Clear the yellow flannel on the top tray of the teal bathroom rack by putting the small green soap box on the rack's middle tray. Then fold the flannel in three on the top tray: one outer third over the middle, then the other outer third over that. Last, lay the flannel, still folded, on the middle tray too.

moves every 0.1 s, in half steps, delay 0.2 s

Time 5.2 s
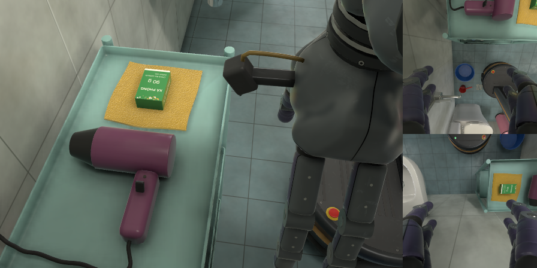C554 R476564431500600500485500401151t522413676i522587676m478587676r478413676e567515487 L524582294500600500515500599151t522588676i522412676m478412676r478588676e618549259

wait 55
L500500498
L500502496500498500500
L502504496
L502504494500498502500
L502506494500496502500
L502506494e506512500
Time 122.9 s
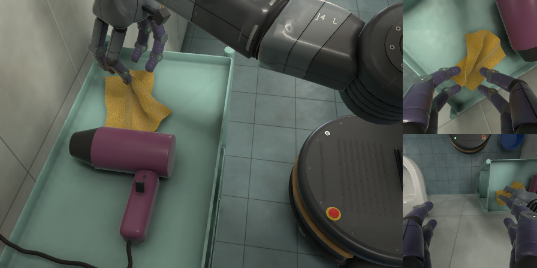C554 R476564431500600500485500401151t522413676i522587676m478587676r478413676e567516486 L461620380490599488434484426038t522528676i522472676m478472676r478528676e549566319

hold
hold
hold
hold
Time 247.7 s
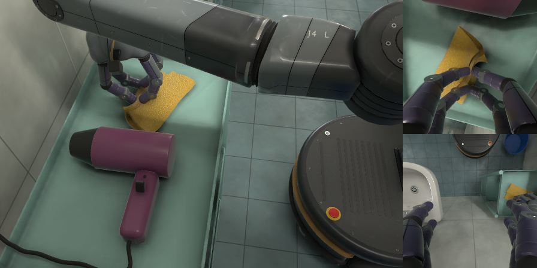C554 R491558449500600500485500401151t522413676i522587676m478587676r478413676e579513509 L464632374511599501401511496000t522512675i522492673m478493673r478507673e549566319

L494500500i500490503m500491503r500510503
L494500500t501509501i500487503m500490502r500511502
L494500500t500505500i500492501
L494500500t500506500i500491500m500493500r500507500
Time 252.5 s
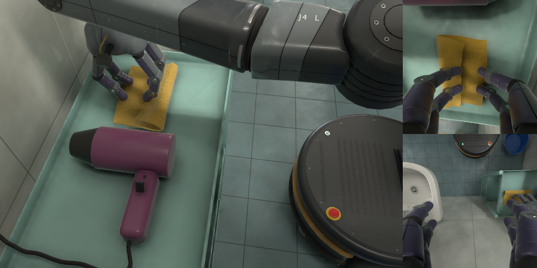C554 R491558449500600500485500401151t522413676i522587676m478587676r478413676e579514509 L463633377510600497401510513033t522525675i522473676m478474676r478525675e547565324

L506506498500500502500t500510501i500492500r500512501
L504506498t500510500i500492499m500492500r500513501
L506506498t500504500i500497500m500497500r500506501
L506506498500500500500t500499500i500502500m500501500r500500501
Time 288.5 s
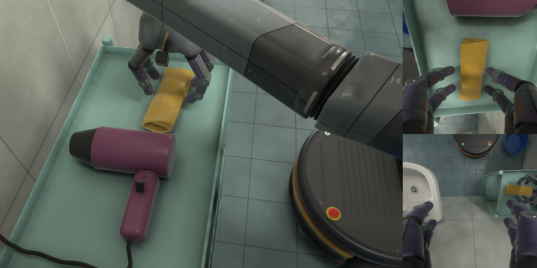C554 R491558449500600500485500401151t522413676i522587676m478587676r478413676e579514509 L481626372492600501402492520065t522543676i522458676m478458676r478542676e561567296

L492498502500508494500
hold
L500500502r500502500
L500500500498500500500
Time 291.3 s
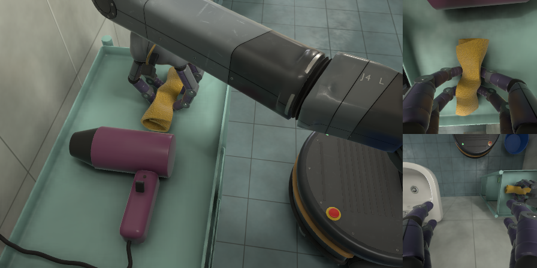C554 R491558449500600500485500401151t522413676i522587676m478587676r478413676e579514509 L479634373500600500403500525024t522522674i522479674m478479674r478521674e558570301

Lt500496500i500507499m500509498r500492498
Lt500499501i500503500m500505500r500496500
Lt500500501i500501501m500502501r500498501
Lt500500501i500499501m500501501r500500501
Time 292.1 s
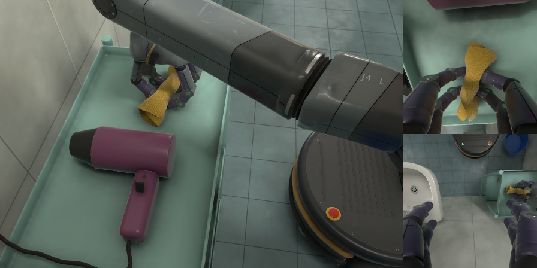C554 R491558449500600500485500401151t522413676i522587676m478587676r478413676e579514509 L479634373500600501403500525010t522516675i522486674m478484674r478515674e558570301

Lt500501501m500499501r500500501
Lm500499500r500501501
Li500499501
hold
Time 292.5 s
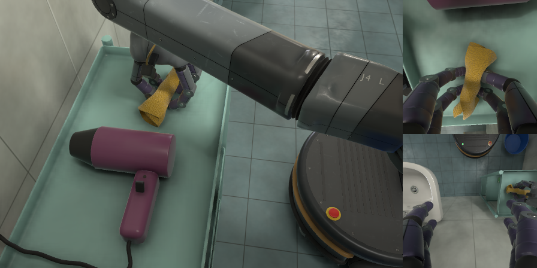C554 R491558449500600500485500401151t522413676i522587676m478587676r478413676e579514509 L479634373500600500403500525013t522516675i522484675m478484675r478517675e558570301

hold
hold
hold
hold
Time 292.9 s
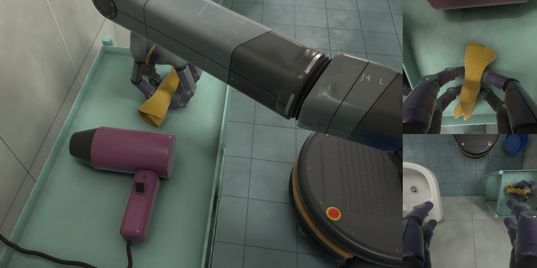C554 R491558449500600500485500401151t522413676i522587676m478587676r478413676e579514509 L479634373500600500403500525015t522517676i522483676m478483675r478518676e558570301

hold
hold
hold
hold
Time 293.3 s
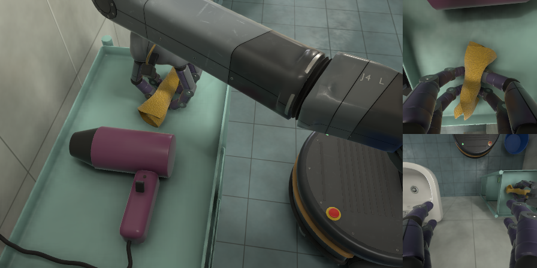C554 R491558449500600500485500401151t522413676i522587676m478587676r478413676e579514509 L479634373500600500403500525015t522517676i522483676m478483675r478518676e558570301

hold
hold
hold
hold
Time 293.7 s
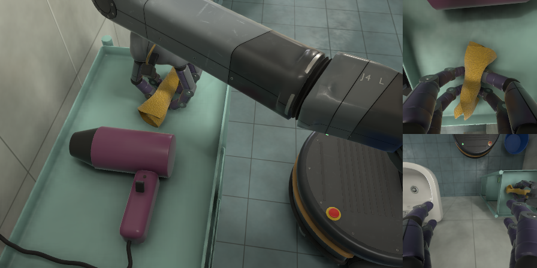C554 R491558449500600500485500401151t522413676i522587676m478587676r478413676e579514509 L479634373500600500403500525015t522517676i522483676m478483675r478518676e558570301

hold
hold
hold
hold
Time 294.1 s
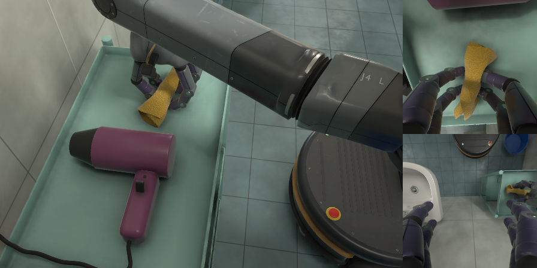C554 R491558449500600500485500401151t522413676i522587676m478587676r478413676e579514509 L479634373500600500403500525015t522517676i522483676m478483675r478518676e558570301

hold
hold
hold
hold
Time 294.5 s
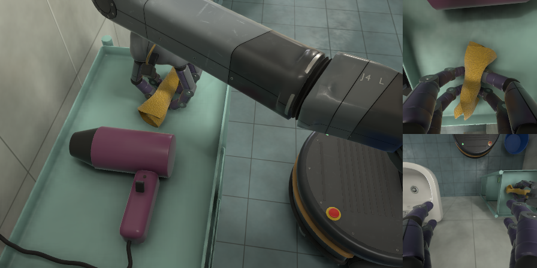C554 R491558449500600500485500401151t522413676i522587676m478587676r478413676e579514509 L479634373500600500403500525015t522517676i522483676m478483675r478518676e558570301

hold
hold
hold
hold
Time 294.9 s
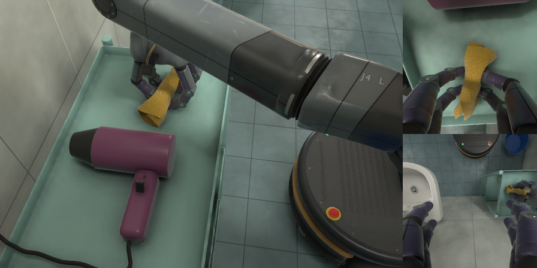C554 R491558449500600500485500401151t522413676i522587676m478587676r478413676e579514509 L479634373500600500403500525015t522517676i522483676m478483675r478518676e558570301

hold
hold
hold
hold
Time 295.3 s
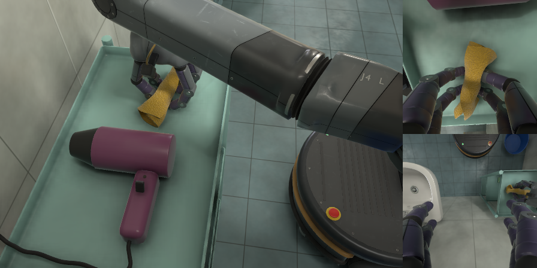C554 R491558449500600500485500401151t522413676i522587676m478587676r478413676e579514509 L479634373500600500403500525015t522517676i522483676m478483675r478518676e558570301

hold
hold
hold
hold
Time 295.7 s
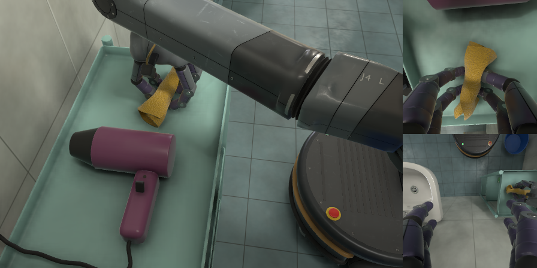C554 R491558449500600500485500401151t522413676i522587676m478587676r478413676e579514509 L479634373500600500403500525015t522517676i522483676m478483675r478518676e558570301

hold
hold
hold
hold
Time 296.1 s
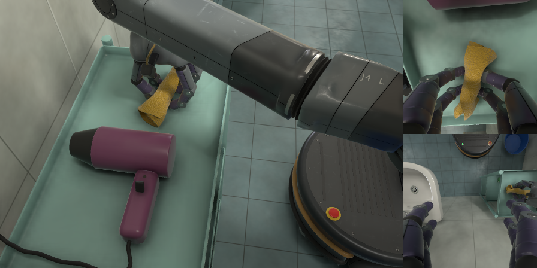C554 R491558449500600500485500401151t522413676i522587676m478587676r478413676e579514509 L479634373500600500403500525015t522517676i522483676m478483675r478518676e558570301

hold
hold
hold
hold
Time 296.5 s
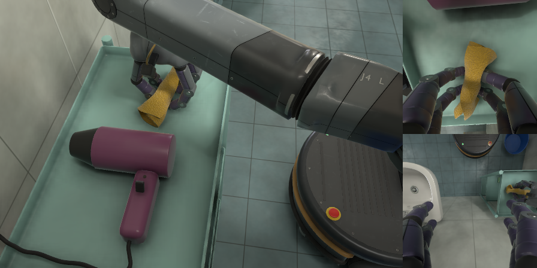C554 R491558449500600500485500401151t522413676i522587676m478587676r478413676e579514509 L479634373500600500403500525015t522517676i522483676m478483675r478518676e558570301

hold
hold
hold
hold
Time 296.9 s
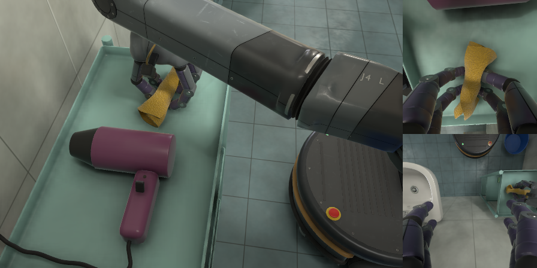C554 R491558449500600500485500401151t522413676i522587676m478587676r478413676e579514509 L479634373500600500403500525015t522517676i522483676m478483675r478518676e558570301

hold
hold
L500478500
L502452500
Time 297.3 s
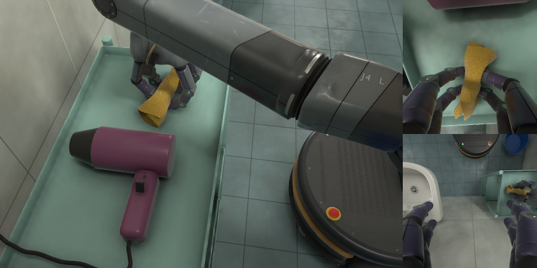C554 R491558449500600500485500401151t522413676i522587676m478587676r478413676e579514509 L479634373500600500403500525015t522517676i522483676m478483675r478518676e558570301

L504426500498502500500
L512416500498506502500
L532426499496518504500
L550446497492528506500
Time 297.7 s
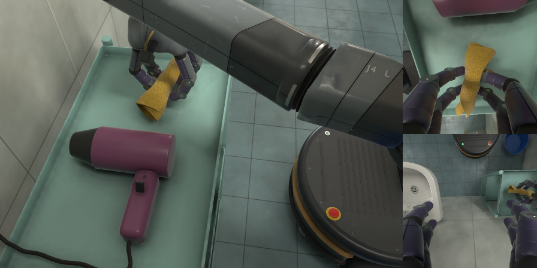C554 R491558449500600500485500401151t522413676i522587676m478587676r478413676e579514509 L480625373500600500403500525015t522517676i522483676m478483675r478518676e558567301

L556470497490532508500
L558486497492534508500
L560494499492534508500
L558496497490532508500
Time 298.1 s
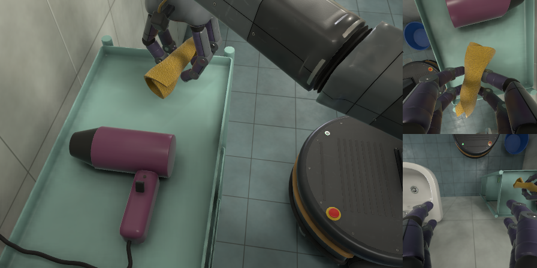C554 R491558449500600500485500401151t522413676i522587676m478587676r478413676e579514509 L489612372493600496409496542015t522517676i522483676m478482675r478518676e561562294

L558498497490532506500
L558498497492534506500
L558496497492534508500
L560496497492532508500
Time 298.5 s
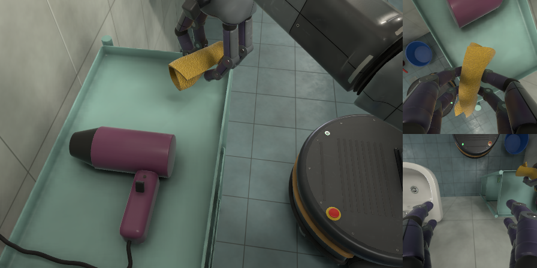C554 R491558449500600500485500401151t522413676i522587676m478587676r478413676e579514509 L501611371485599492423493564015t522517676i522483676m478482675r478518676e566560287

L560498497492532508500
L558498497492534508500
L558496497490534506500
L558496497490532508500
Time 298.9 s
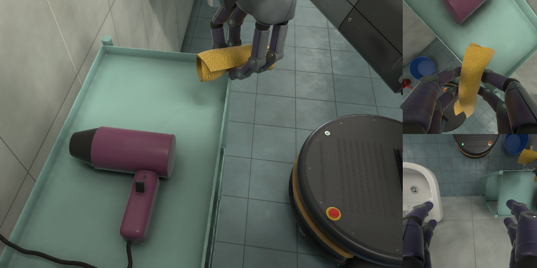C554 R491558449500600500485500401151t522413676i522587676m478587676r478413676e579514509 L514611370475597491443493582015t522517676i522483676m478482675r478518676e573558280

L558496497492532508500
L558498497492532508500
L554498497492530506500
L548498497494526506500
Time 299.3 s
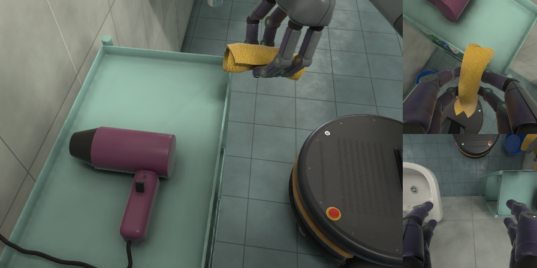C554 R491558449500600500485500401151t522413676i522587676m478587676r478413676e579514509 L526610369467594492466496594015t522517676i522483676m478482675r478518676e581556274

L536498497496520504500
L526498497496514502500
L514498500498508502500
hold
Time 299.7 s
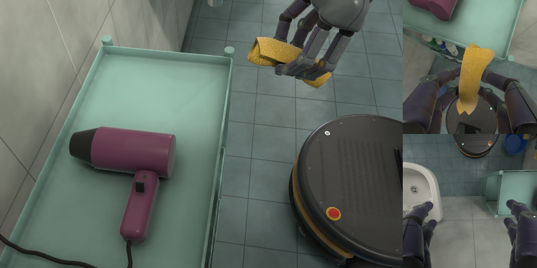C554 R491558449500600500485500401151t522413676i522587676m478587676r478413676e579514509 L536609369460592495485499599015t522517676i522483676m478482675r478518676e588553269

hold
L500500500500500498500
L500500500
hold
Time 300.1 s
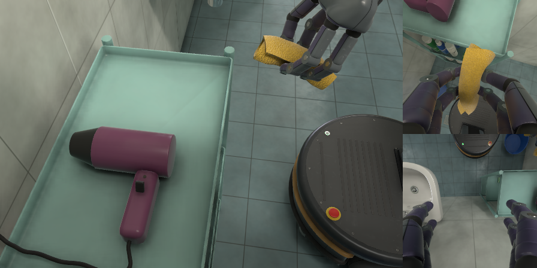C554 R491558449500600500485500401151t522413676i522587676m478587676r478413676e579514509 L538609369459591496489500599015t522517676i522483676m478482675r478518676e589552268

hold
hold
hold
hold
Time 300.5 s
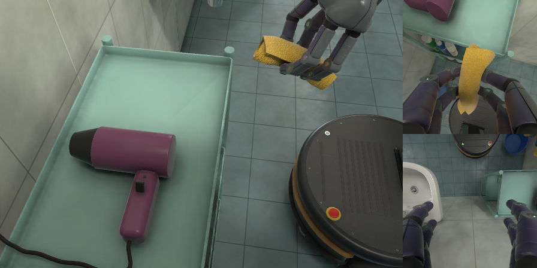C554 R491558449500600500485500401151t522413676i522587676m478587676r478413676e579514509 L538609369460591496489500599015t522517676i522483676m478482675r478518676e589552268

hold
R500502500 L500502500
R500510500e500510500 L500510500e498506500
R500520500e500522500 L500520500e498518500
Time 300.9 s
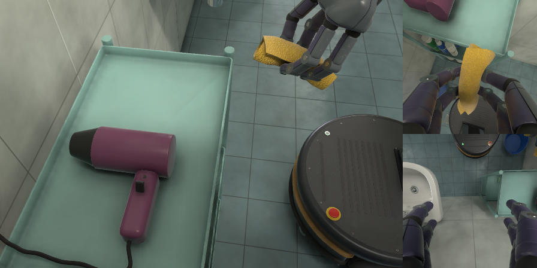C554 R491558449500600500485500401151t522413676i522587676m478587676r478413676e579514509 L538609369460591496489500599015t522517676i522483676m478482675r478518676e589552268

R500532500e500534500 L500532500e500532500
R500542500e500540500 L500542500e500540500
R500552500e500546502 L500552500e500546500
R500548500e500546502 L500548500e500544500
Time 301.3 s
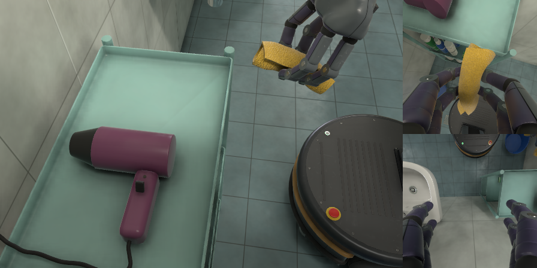C554 R491563449500600500485500401151t522413676i522587676m478587676r478413676e579518509 L538614369460591496489500599015t522517676i522483676m478482675r478518676e589556268

R500546500e500544502 L500546500e500542500
R502542500e500542502 L500542500e500542500
R502538500e500540500 L502538500e500540500
R500538500e500540500 L502538500e500540500
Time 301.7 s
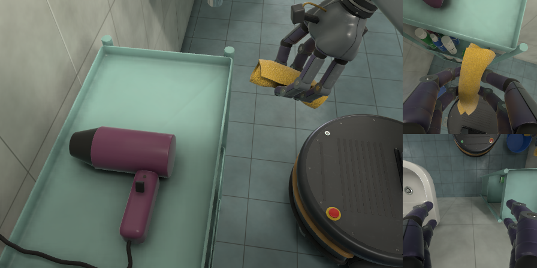C554 R491574449500600500485500401151t522413676i522587676m478587676r478413676e579528509 L538625369460591496489500599015t522517676i522483676m478482675r478518676e589566268

R500542500e500540500 L500540500e500540500
R500540500e500538500 L500538500e500540500
R500538500e500538500 L500538500e500538500
R500534500e500538500 L500536500e500536500
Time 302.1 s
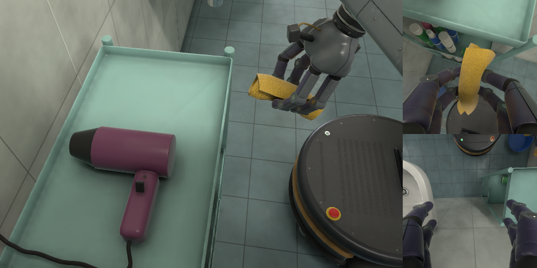C554 R491583449500600500485500401151t522413676i522587676m478587676r478413676e579537510 L538634369460591496489500599015t522517676i522483676m478482675r478518676e589575268

R500536500e500538500 L500536500e500538500
R500538500e500538500 L500536500e500538500
R500538500e500538500 L500538500e500538500
R500536500e500536500 L500536500e500536500
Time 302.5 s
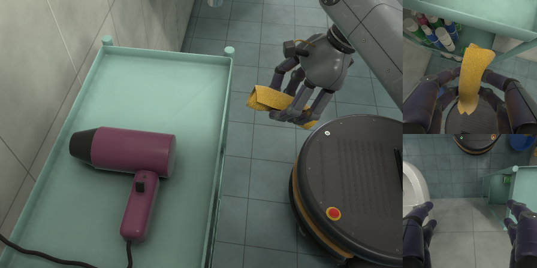C554 R491591449500600500485500401151t522413676i522587676m478587676r478413676e579545510 L538642369460591496489500599015t522517676i522483676m478482675r478518676e589583268

R500534500e500534500 L500534500e500534500
R502532500e500534500 L502532500e500534500
R502528500e502534498 L502528500e498534500
R500520500e502528496 L500520500e498530500
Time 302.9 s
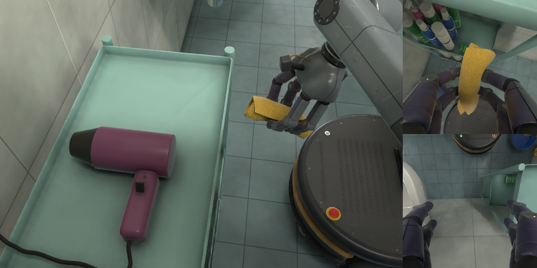C554 R491599449500600500485500401151t522413676i522587676m478587676r478413676e579553509 L538650369460591496489500599015t522517676i522483676m478482675r478518676e589591268

hold
R500500500 L500502500
hold
hold
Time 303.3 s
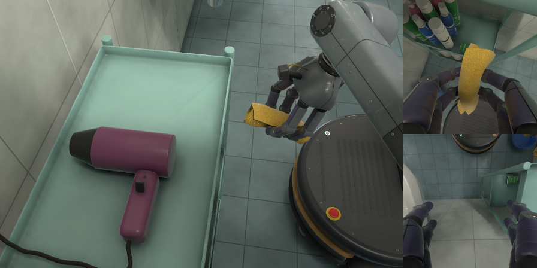C554 R491603449500600500485500401151t522413676i522587676m478587676r478413676e579559509 L538654369460591496489500599015t522517676i522483676m478482675r478518676e589597268

hold
hold
hold
hold
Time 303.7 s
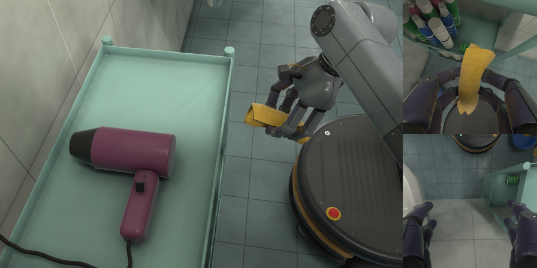C554 R491603449500600500485500401151t522413676i522587676m478587676r478413676e579558509 L538654369460591496489500599015t522517676i522483676m478482675r478518676e589596268

hold
hold
hold
hold
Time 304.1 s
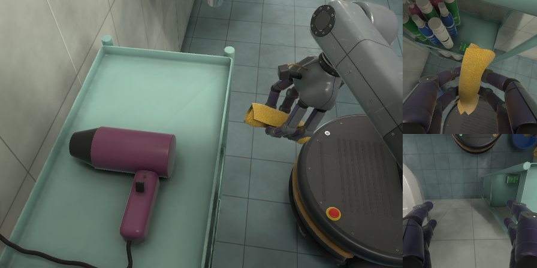C554 R491603449500600500485500401151t522413676i522587676m478587676r478413676e579558509 L538654369460591496489500599015t522517676i522483676m478482675r478518676e589597268

hold
hold
hold
hold
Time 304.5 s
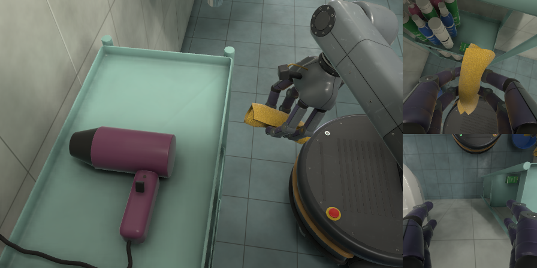C554 R491603449500600500485500401151t522413676i522587676m478587676r478413676e579558509 L538654369460591496489500599015t522517676i522483676m478482675r478518676e589597268

hold
hold
hold
hold
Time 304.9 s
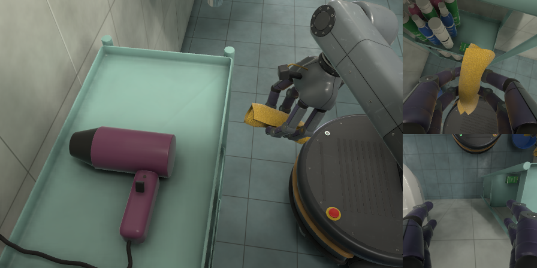C554 R491603449500600500485500401151t522413676i522587676m478587676r478413676e579558509 L538654369460591496489500599015t522517676i522483676m478482675r478518676e589597268

hold
hold
hold
hold
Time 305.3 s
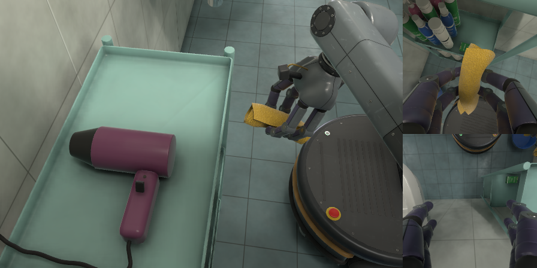C554 R491603449500600500485500401151t522413676i522587676m478587676r478413676e579558509 L538654369460591496489500599015t522517676i522483676m478482675r478518676e589597268

hold
hold
hold
hold
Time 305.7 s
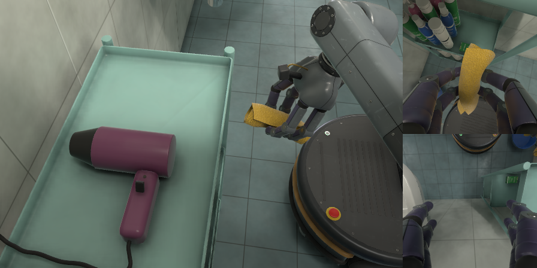C554 R491603449500600500485500401151t522413676i522587676m478587676r478413676e579558509 L538654369460591496489500599015t522517676i522483676m478482675r478518676e589597268

hold
hold
hold
hold
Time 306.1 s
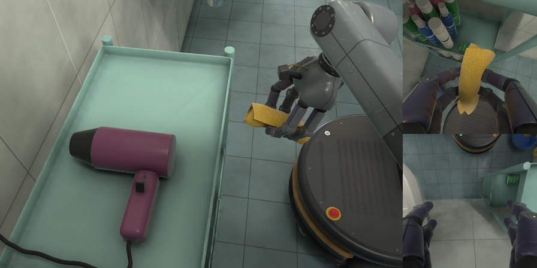C554 R491603449500600500485500401151t522413676i522587676m478587676r478413676e579558509 L538654369460591496489500599015t522517676i522483676m478482675r478518676e589597268

L502520504500506504500
L502544506500510508500
L502564508500514512500
L500568508500516514500
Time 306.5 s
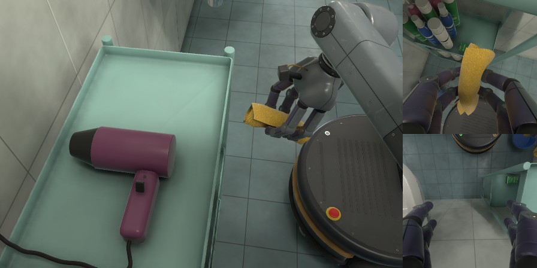C554 R491603449500600500485500401151t522413676i522587676m478587676r478413676e579558509 L538656369459591496490500600015t522517676i522483676m478482675r478518676e590597268

L502550506500512510500
L502526502500506506500e504496500
L500514502e498490498
L500512504502502502500e494482502
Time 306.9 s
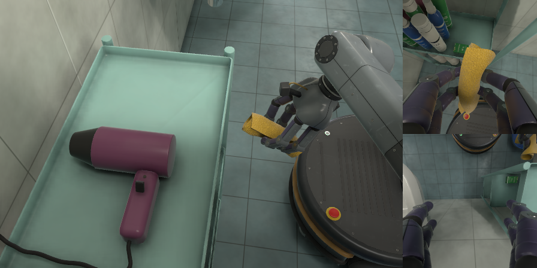C554 R491603449500600500485500401151t522413676i522587676m478587676r478413676e579558509 L538669371451587501500500600015t522517676i522483676m478482675r478518676e592599267

L500514504500504502500e490480502
L500512502500504504500e490472502
L500512500e492474500
L500512500500502502500e494484500
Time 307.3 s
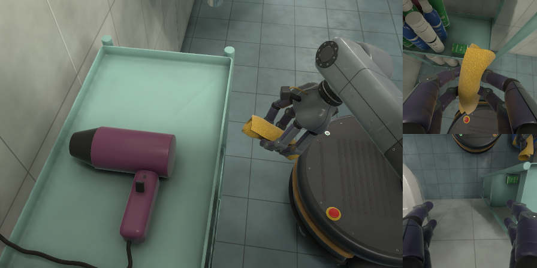C554 R491603449500600500485500401151t522413676i522587676m478587676r478413676e579558509 L538672371449586502503499600015t522517676i522483676m478482675r478518676e591596267

L502514500500504502500e496488502
L500514502500504502500e494490502
L500512502e494496500
L502514502500502502500e496500502
